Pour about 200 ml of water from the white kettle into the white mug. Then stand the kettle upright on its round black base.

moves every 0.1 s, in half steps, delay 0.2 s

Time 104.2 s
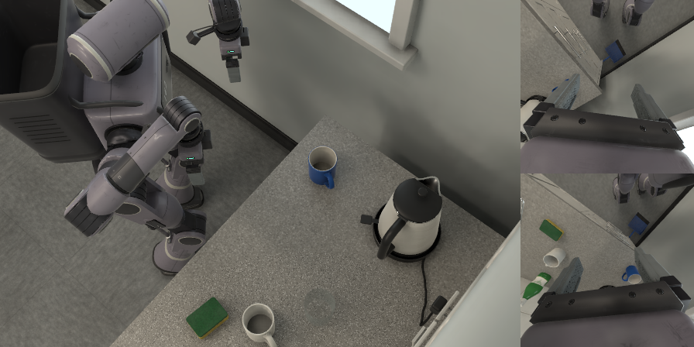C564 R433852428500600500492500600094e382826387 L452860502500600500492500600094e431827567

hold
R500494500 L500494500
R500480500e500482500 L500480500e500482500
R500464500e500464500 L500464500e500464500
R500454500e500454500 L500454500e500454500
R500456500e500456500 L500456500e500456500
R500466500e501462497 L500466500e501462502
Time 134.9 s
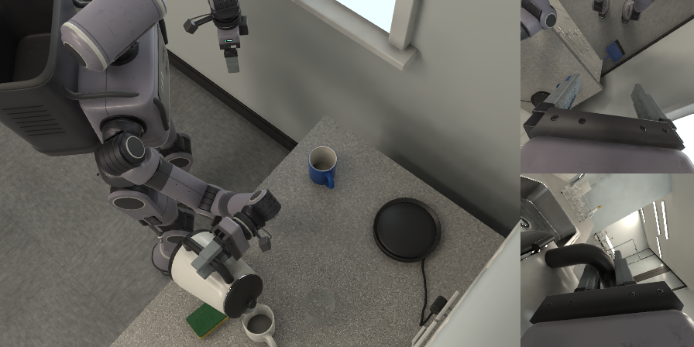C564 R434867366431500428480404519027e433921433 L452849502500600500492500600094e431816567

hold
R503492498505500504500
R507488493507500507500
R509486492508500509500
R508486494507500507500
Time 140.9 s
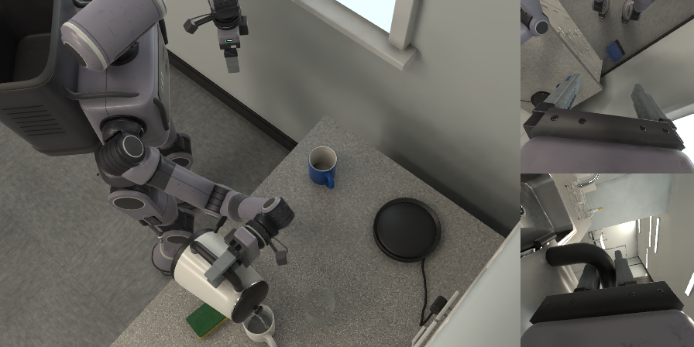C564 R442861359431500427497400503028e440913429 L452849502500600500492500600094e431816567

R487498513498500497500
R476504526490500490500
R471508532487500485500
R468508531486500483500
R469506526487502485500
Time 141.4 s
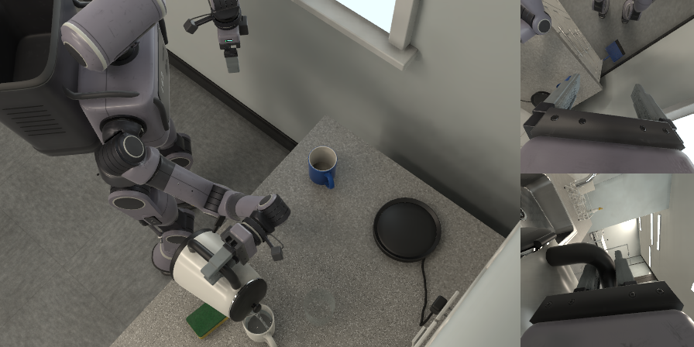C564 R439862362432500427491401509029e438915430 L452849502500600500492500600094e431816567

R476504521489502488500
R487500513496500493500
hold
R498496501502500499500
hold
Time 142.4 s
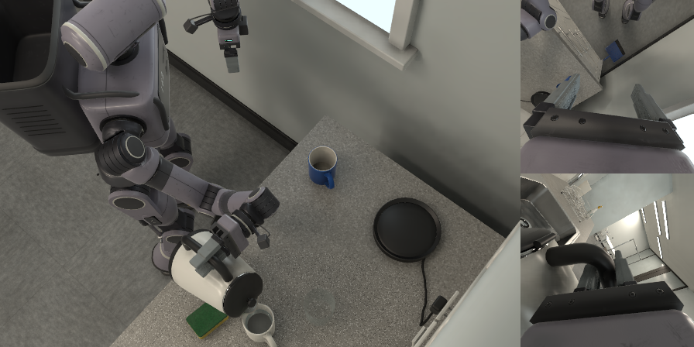C564 R434865367432500427479404519028e434920433 L452849502500600500492500600094e431816567

hold
hold
hold
hold
hold
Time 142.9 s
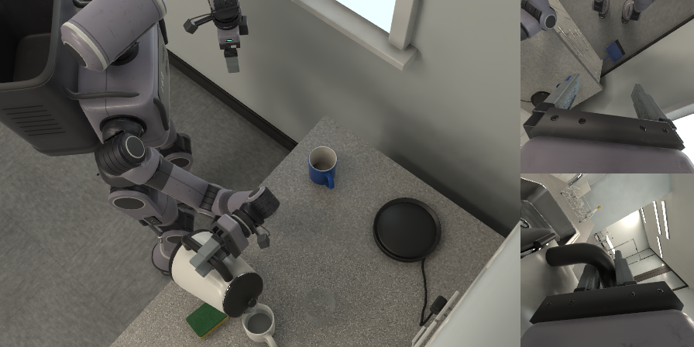C564 R434864367431500427479404520028e434920433 L452849502500600500492500600094e431816567

hold
hold
hold
hold
hold
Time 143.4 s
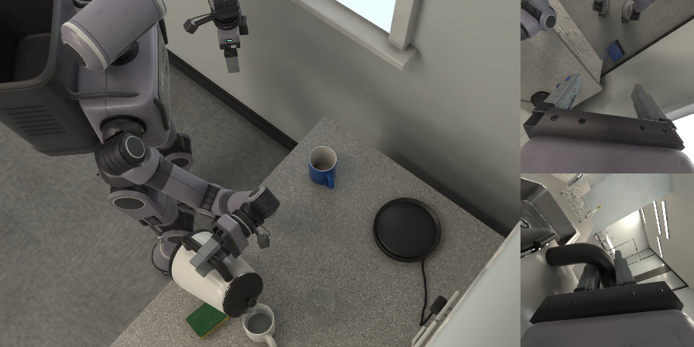C564 R434864367431500427479404520028e434920433 L452849502500600500492500600094e431816567

hold
hold
hold
hold
hold
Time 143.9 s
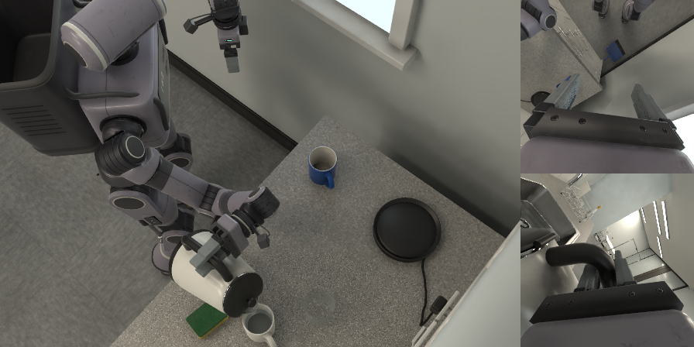C564 R434864367432500427479404520028e434920433 L452849502500600500492500600094e431816567

hold
R505492494507500507500
R514488485512500511500e510488486
R519488482515500514500e513486484
R521488481515500514500e516484492
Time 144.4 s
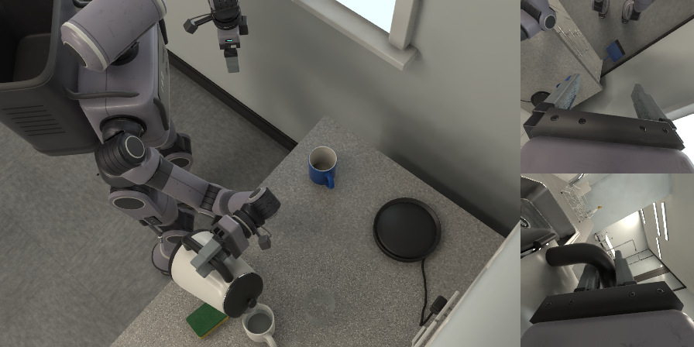C564 R434864366432500427480404518028e434920433 L452849502500600500492500600094e431816567

R521488481513500515500e517484496
R520486484515500514500
R518488488513500513500
R515488490511500509500
R509490492508498509500
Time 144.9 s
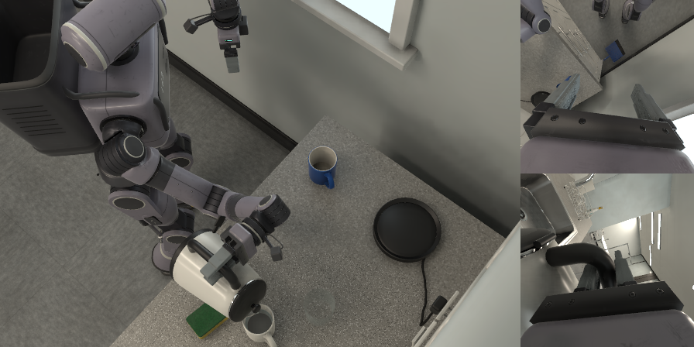C564 R440862361431500428493400506028e438916430 L452849502500600500492500600094e431816567

R505490494507498507500
R503492498506500505500
R499494503
R487500513498500497500
R474504522490500490500
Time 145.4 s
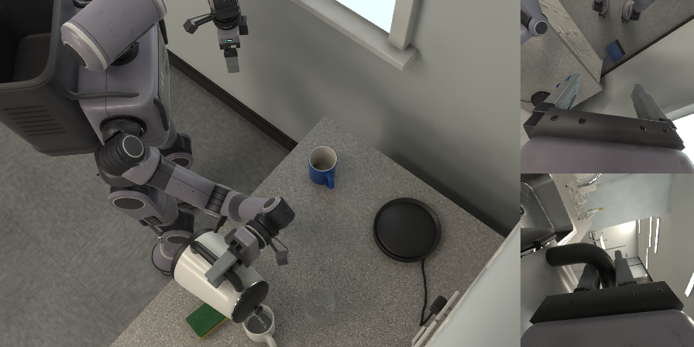C564 R442861359431500427497400502028e440913429 L452849502500600500492500600094e431816567

R467504530486500483500
R465506534485502481500
R464510536482502481500
R465512534482500481500
R479506522489500488500
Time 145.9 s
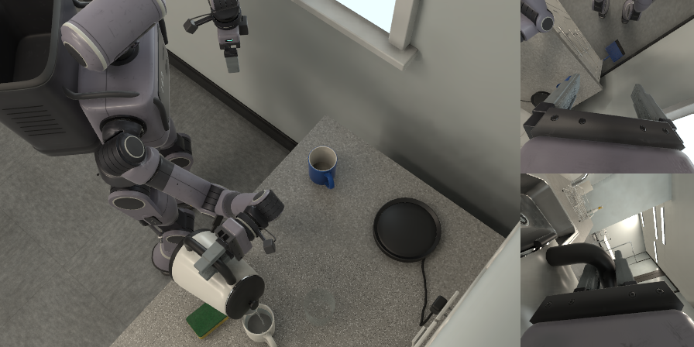C564 R435863365431500427483403516028e436918431 L452849502500600500492500600094e431816567

hold
R499494503
hold
R498496501502500499500
R498496501
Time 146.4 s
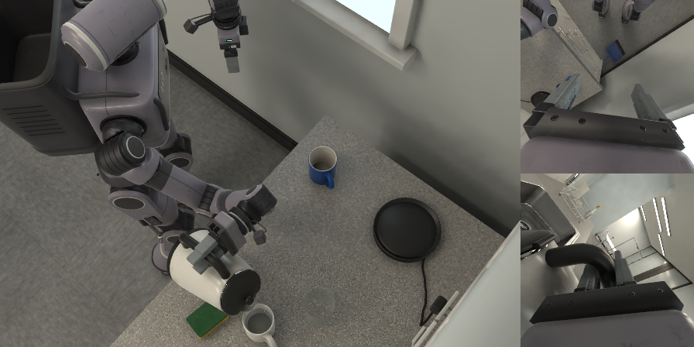C564 R432865369431500427476406523028e432922433 L453849502500600500492500600094e431816567

hold
hold
hold
hold
hold
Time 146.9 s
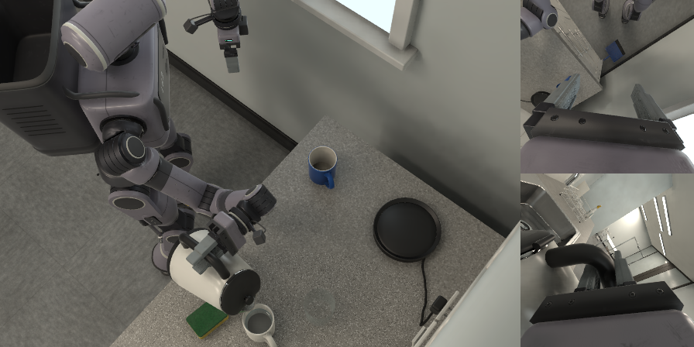C564 R432865369431500427475406523028e432922433 L452849502500600500492500600094e431816567

hold
hold
R498494501500500500500
hold
hold
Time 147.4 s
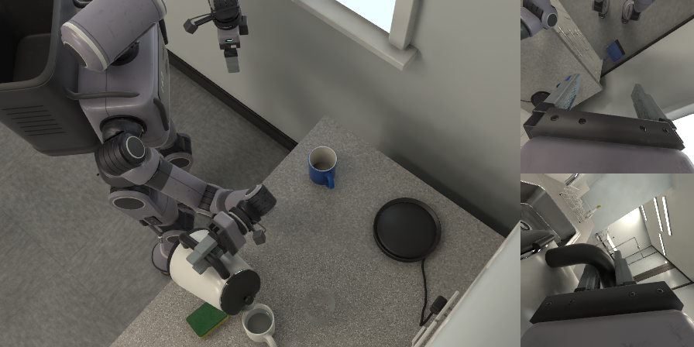C564 R432865369431500427475406523028e432922433 L452849502500600500492500600094e431816567

hold
R499496503
hold
hold
hold
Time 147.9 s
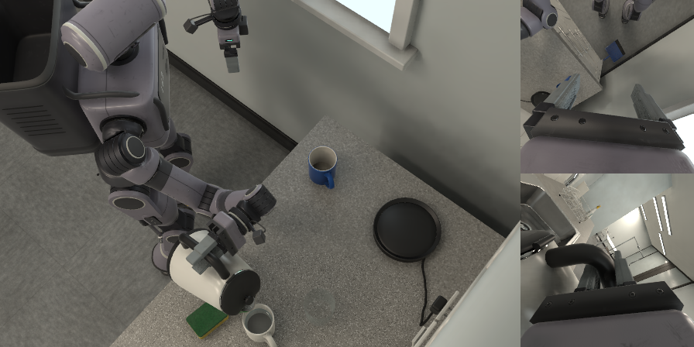C564 R432865369431500427475406524027e432922433 L452849502500600500492500600094e431816567

hold
hold
hold
hold
R506496505
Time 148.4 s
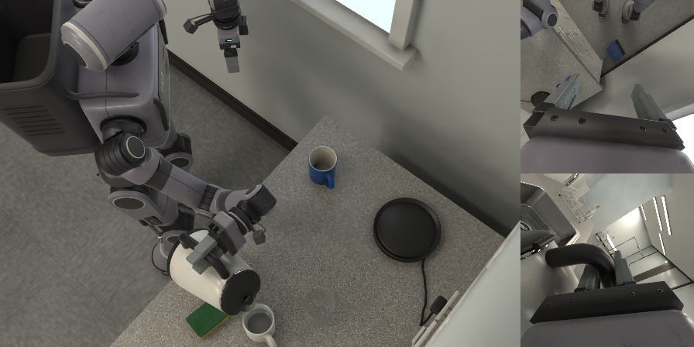C564 R432865369431500427475406524027e432922433 L452849502500600500492500600094e431816567

R517496510
R533494521501498497500
R547494531498494497500e513490513
R567496539493488493500
R580502543489482488500e517486539
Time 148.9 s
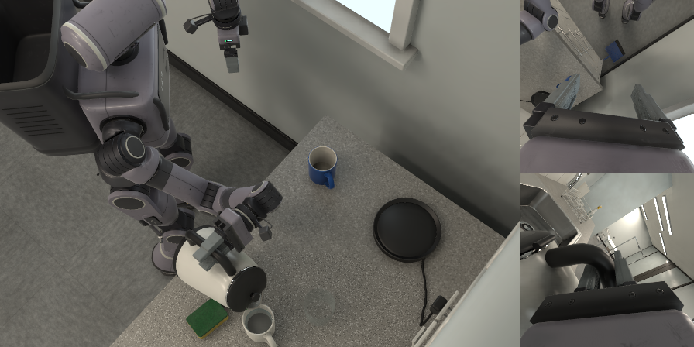C564 R437865371432501427473407524027e434921434 L452849502500600500492500600094e431816567

R586502541487476480500e518484555
R584502538485474478500e513486547
R576502533487474477500
R573506530489472476500
R568504526488470475500
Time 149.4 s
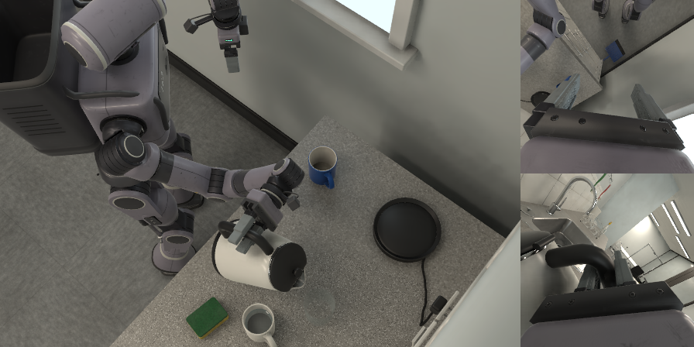C564 R456866380445500417457414528027e438917443 L453849502500600500492500600094e431816567

R563502522489472473500
R561502519491472472500
R560502517491472472500
R558500514493474471500
R558500511494474470500
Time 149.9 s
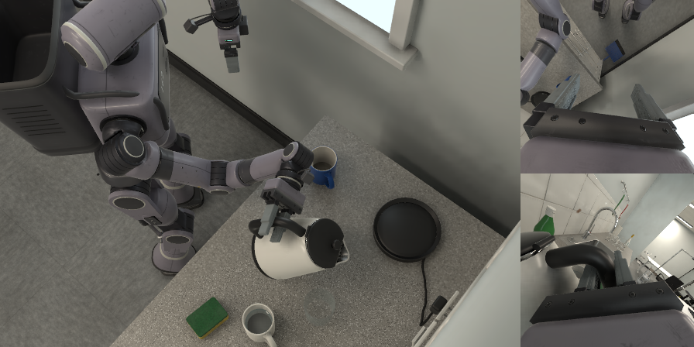C564 R476869387470501405431431521027e439916449 L453849502500600500492500600094e431816567

R557500509496472469500
R558502511497472468500e499504496
R557502509499472467500e498504494
R556500508500472468500
R556500508502472467500
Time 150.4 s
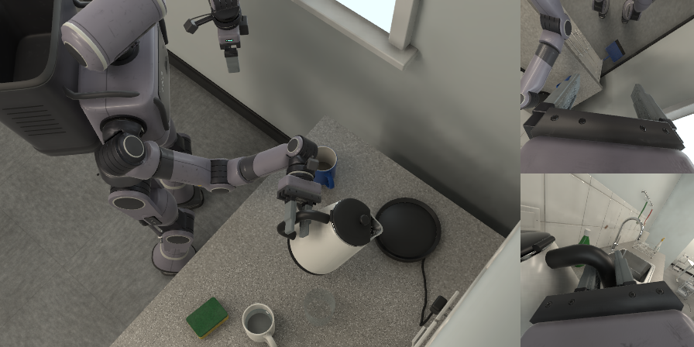C564 R490871390492501400414449506028e439916450 L453849502500600500492500600094e431816567

R558502507504472466500
R558502504506472467500
R557504502508472466500
R554502502510472464500
R557504502511472466500
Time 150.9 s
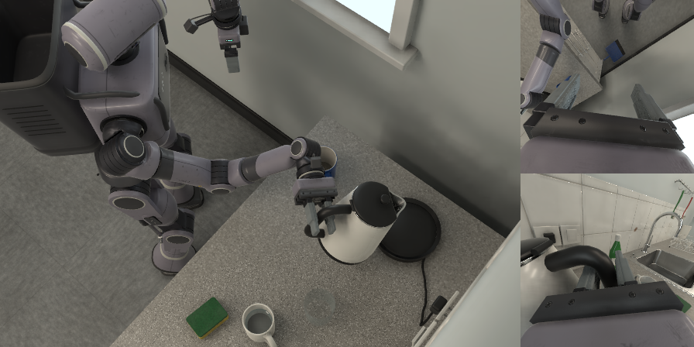C564 R508874391521501402406474480030e439916449 L453849502500600500492500600094e431816567

R559504501514470467500
R559506501515472468500
R559504498516472470500
R561504497517470469500e504496478
R560504496519470470500
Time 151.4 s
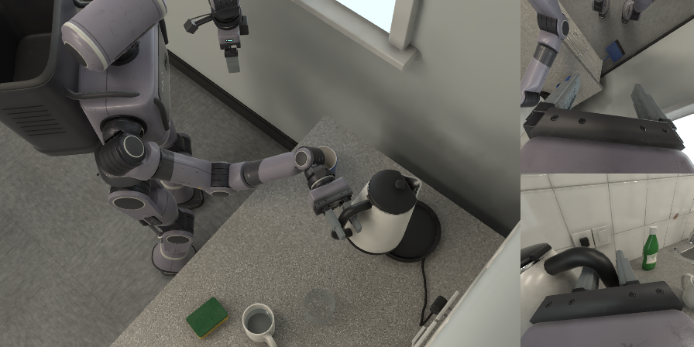C564 R524877391545501411411499455033e439916447 L453849502500600500492500600094e431816567

R564508495520470472500
R569510492522470475500
R573512489521468478500
R563512486518474483500
R554512487511482488500
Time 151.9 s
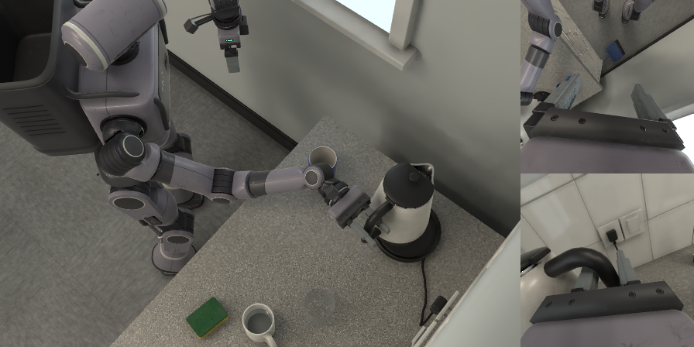C564 R542881389568501427428521434035e441914441 L453849502500600500492500600094e431816567

R535510491509490492500
R517506493
R504500495
hold
hold
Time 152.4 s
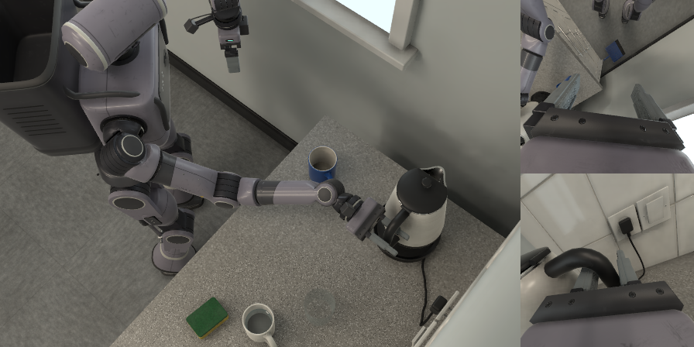C564 R553887387576501435437526427035e444909436 L453849502500600500492500600094e431816567

hold
R497490502509500492500
hold
R497498502510500493500
R494510502
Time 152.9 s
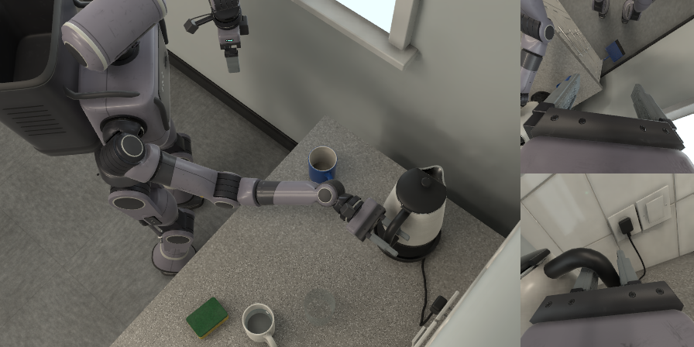C564 R553886387576500435438527427036e444909436 L453849502500600500492500600094e431816567

R494522502505500497500
R496532501502500499500
R496534501e489512491
R497528502e492510491
R497520502e494506499
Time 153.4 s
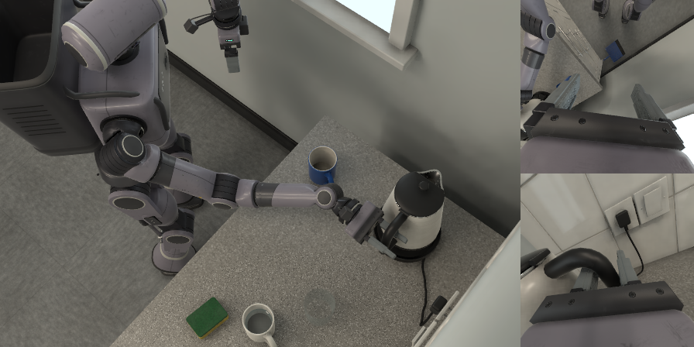C564 R553893387576501435437526427036e443911436 L453849502500600500492500600094e431816567

R498514501e497504502
R498510501e498502501
R498508501e498502501
R498504501e499500503
Re499500503
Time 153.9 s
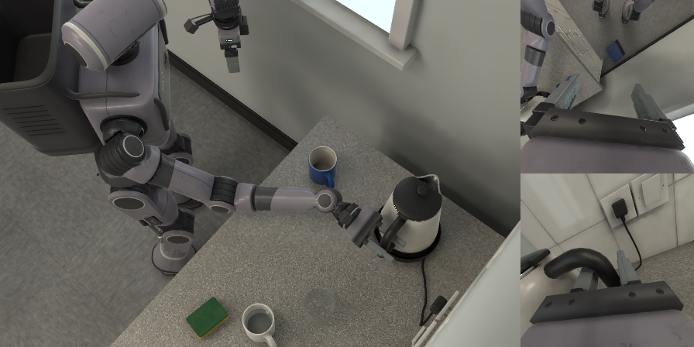C564 R553899387576501435437526426036e441913435 L453849502500600500492500600094e431816567

hold
hold
hold
hold
R496494501
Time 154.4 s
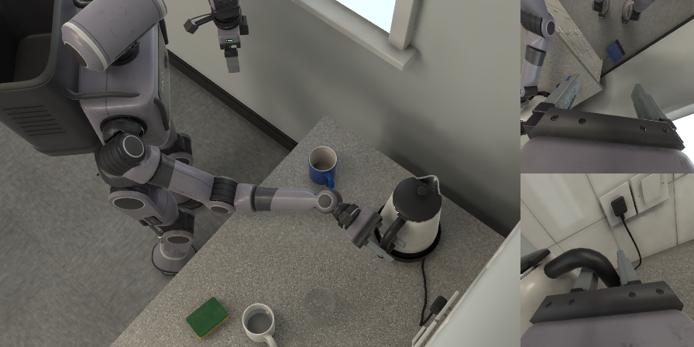C564 R553900387576501435437526427036e441914435 L453849502500600500492500600094e431816567

hold
hold
hold
R498496501500500500515
R498496501500500500507
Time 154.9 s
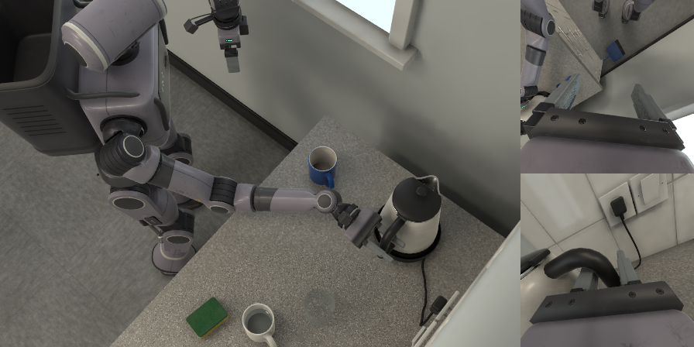C564 R552900387576501435437526427036e441914435 L453849502500600500492500600094e431816567

R497498499
R497504499503500498500
hold
R498502501
hold
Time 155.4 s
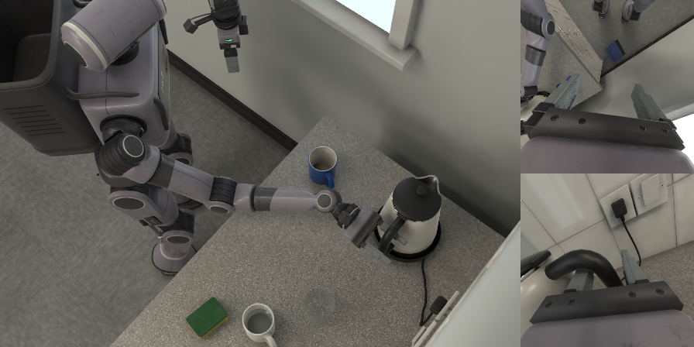C564 R552899387576500435437525426043e441914434 L452849502500600500492500600094e431816567

hold
R500506500501500502509
R500510500
R495510503500500500500
R487510509
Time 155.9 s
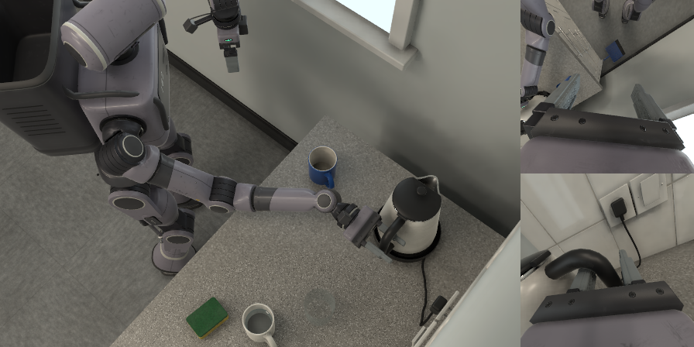C564 R552900387576501435437526427043e441914435 L452849502500600500492500600094e431816567

R474506522
R457502536
R443494551
R434484557
R433472558
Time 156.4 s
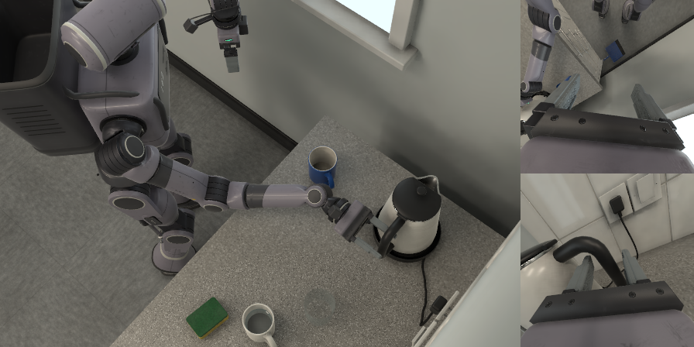C564 R545902393576500435437526427052e436919438 L452849502500600500492500600094e431816567

R442462549
R455460538
R472468524
R486482515
R496492505
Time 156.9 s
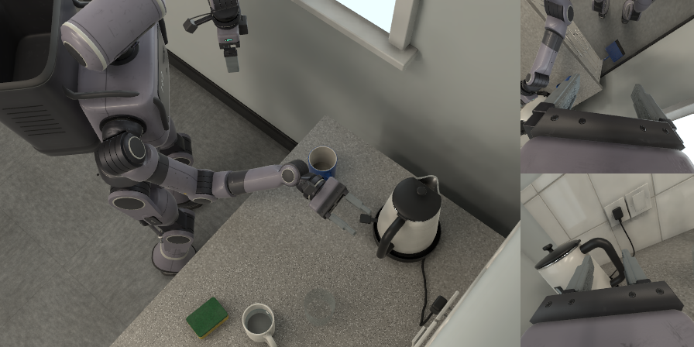C564 R531894405576500435437526426052e426927447 L452849502500600500492500600094e431816567

hold
hold
hold
hold
hold
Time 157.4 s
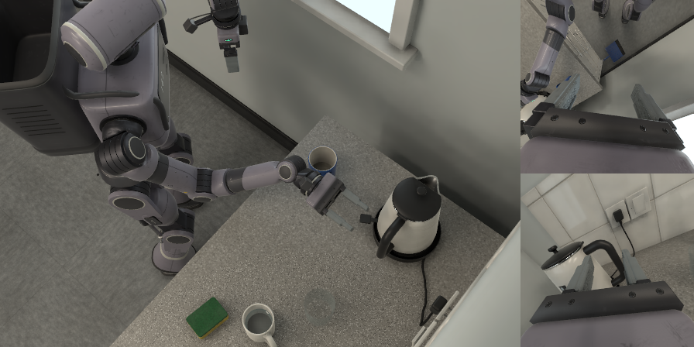C564 R530892406576500435437526427052e425928448 L452849502500600500492500600094e431816567

R502500499
hold
hold
hold
hold
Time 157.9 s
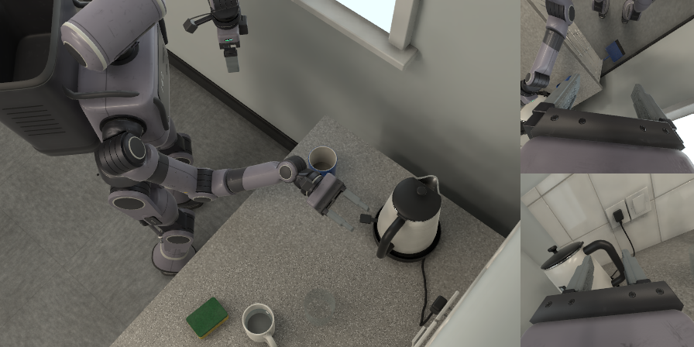C564 R530892406576500435437526427052e425927448 L452849502500600500492500600094e431816567

hold
hold
hold
hold
hold
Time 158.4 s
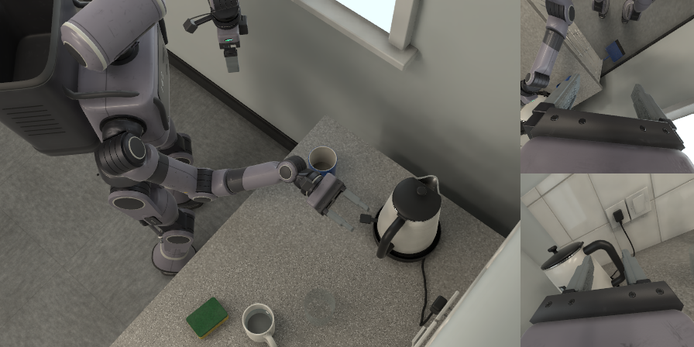C564 R530892406576500435437526427052e425927448 L452849502500600500492500600094e431816567

hold
hold
hold
hold
hold
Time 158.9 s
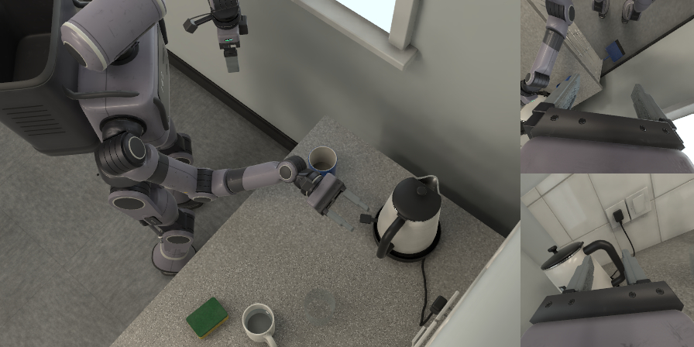C564 R530892406576500435437526427052e425927448 L452849502500600500492500600094e431816567

hold
hold
